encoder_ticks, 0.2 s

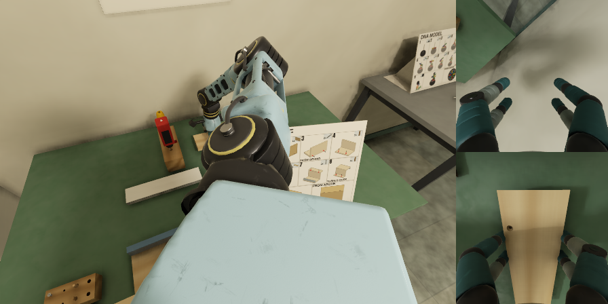R joints 62 93 -111 67 116 -46 21, 248 -667 36, 0 0 -100, 54 -84 0, 73, tips 19 -42 131, 19 47 131, -19 46 131, -19 -43 131. L joints 96 74 -100 121 63 -57 -43, 538 270 285, 61 -9 -79, 15 99 0, 67, tips 19 41 132, 19 -42 131, -19 -42 131, -19 41 131. Torso joints 766. Base. Head -79 50. Camera 68 -78 681, 12 -63 -77, -98 -19 0
2753,3104,782,2816,3363,1524,2290,73,19,-42,131,19,47,131,-19,46,131,-19,-43,131,3144,2891,913,3421,2762,1398,1559,67,19,41,132,19,-42,131,-19,-42,131,-19,41,131,766,0,0,2048,1150,2619

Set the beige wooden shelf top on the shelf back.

2777,3163,838,2873,3290,1460,2328,58,19,-1,118,19,-16,106,-19,-16,106,-19,17,104,3144,2891,912,3420,2762,1398,1559,67,19,42,132,19,-42,131,-19,-42,131,-19,42,131,766,0,0,2048,1151,2619
